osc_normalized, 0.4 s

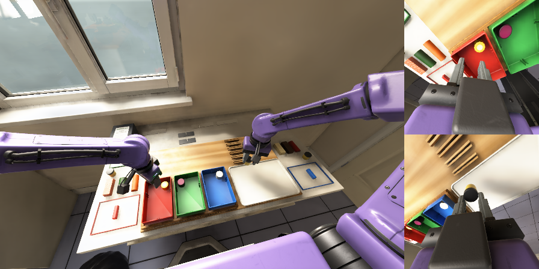R 401 -285 128, 0 1 -100, -41 -91 -1, 31. L 394 125 118, 0 0 -100, -70 -72 0, 34. Base. Camera 128 -17 636, 67 -14 -73, -21 -98 0

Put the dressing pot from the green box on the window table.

[0.023, -0.685, -0.043, -0.003, 0.003, 0.271, 0.46, -0.019, -0.033, -0.033, 0.001, 0.007, -0.006, 0.27, 0.000, 0.000, 0.000]
